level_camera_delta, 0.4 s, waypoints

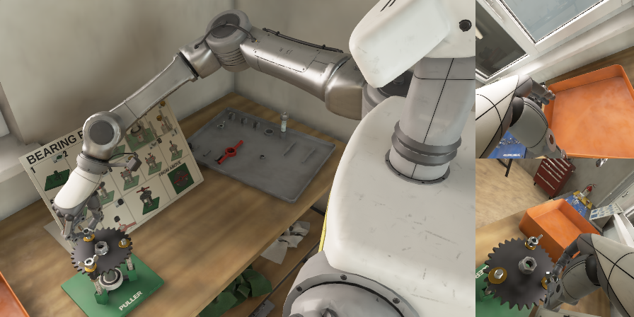R -330 701 605, -3 100 0, -58 -2 -82, 5, tips 17 36 122, 19 67 123, 7 48 70, -11 46 62. L -447 513 244, 0 100 0, 95 0 -32, 104, tips 9 10 133, 25 -112 135, 6 -113 135, -11 -113 131. Base. Camera 854, 0 63 78, 100 0 0

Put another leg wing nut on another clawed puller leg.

R500505500500500500495t500504499i501495498m500500500r500500500 L500500500500500500500 B500500500
